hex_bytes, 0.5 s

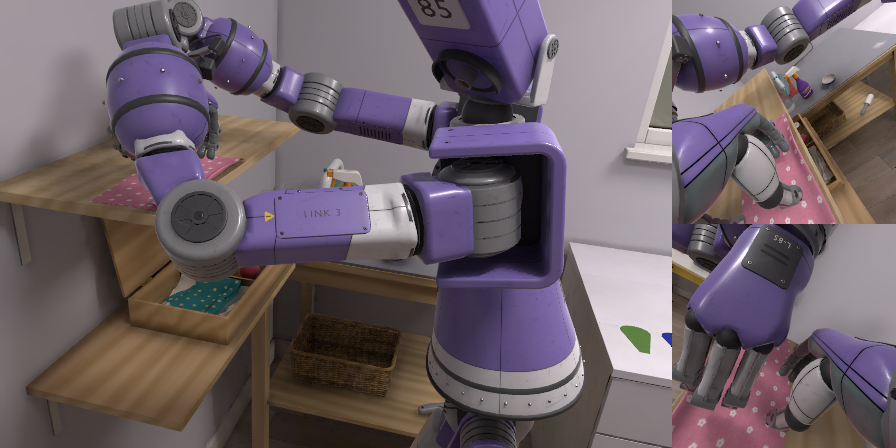R -284 261 875, 4 100 -4, -40 -2 -91, 47, tips 15 16 125, 21 78 126, 4 78 125, -13 79 122. L -204 260 847, -4 100 3, -24 2 -97, 47, tips 15 -16 124, 21 -78 125, 4 -78 125, -13 -78 121. Base. Camera 676, 2 40 92, 100 -6 0

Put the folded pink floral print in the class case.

7ED80A8EA8247F87E682F8008008008008008008008008008008008007D87AE8F07D4802804841800800800800800800800800800800800800800800800
